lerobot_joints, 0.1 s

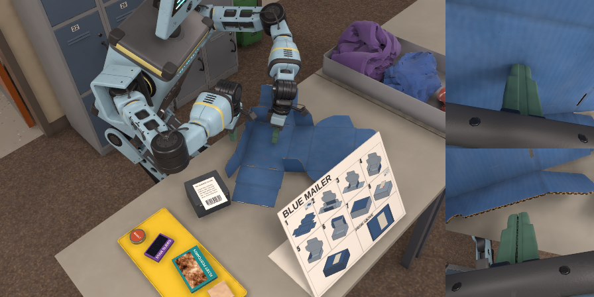R joints 124 41 -92 127 -87 88 -97, 390 -140 104, 0 1 -100, 6 -100 -1, 0. L joints 126 12 -114 85 -67 55 -110, 506 -26 16, -10 -29 -95, 13 -95 27, 0. Torso joints 367. Base. Camera 881 -1135 1188, -33 61 -72, 92 39 -9
{"right_j1.pos": 124.5, "right_j2.pos": 40.8, "right_j3.pos": -92.3, "right_j4.pos": 127.1, "right_j5.pos": -86.6, "right_j6.pos": 88.0, "right_j7.pos": -97.3, "right_grip.pos": 0, "left_j1.pos": 126.4, "left_j2.pos": 11.8, "left_j3.pos": -113.9, "left_j4.pos": 84.9, "left_j5.pos": -67.5, "left_j6.pos": 55.2, "left_j7.pos": -109.8, "left_grip.pos": 0, "t1.pos": 366.8, "forward.pos": 0.0, "left.pos": 0.0, "turn_left.pos": 0.0}

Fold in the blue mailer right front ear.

{"right_j1.pos": 122.7, "right_j2.pos": 48.3, "right_j3.pos": -93.1, "right_j4.pos": 133.6, "right_j5.pos": -88.7, "right_j6.pos": 87.9, "right_j7.pos": -101.6, "right_grip.pos": 5, "left_j1.pos": 125.5, "left_j2.pos": 11.5, "left_j3.pos": -114.3, "left_j4.pos": 84.0, "left_j5.pos": -67.6, "left_j6.pos": 55.2, "left_j7.pos": -110.4, "left_grip.pos": 0, "t1.pos": 366.3, "forward.pos": 0.1, "left.pos": -0.1, "turn_left.pos": 0.0}
